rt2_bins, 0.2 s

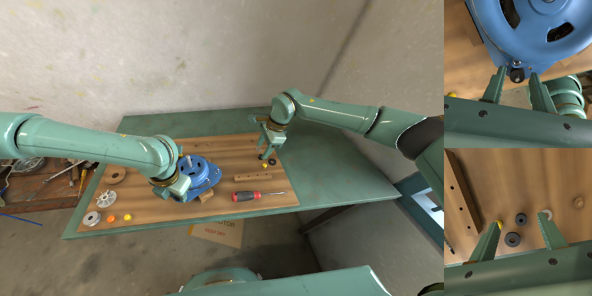R 526 -211 71, -1 16 -99, 100 0 0, 58. L 371 110 70, 0 0 -100, -49 -87 0, 36. Base. Camera 163 -9 522, 65 -7 -75, -11 -99 0

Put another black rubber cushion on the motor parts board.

0 124 149 151 117 127 128 121 129 128 128 128 129 128 255 128 128 128
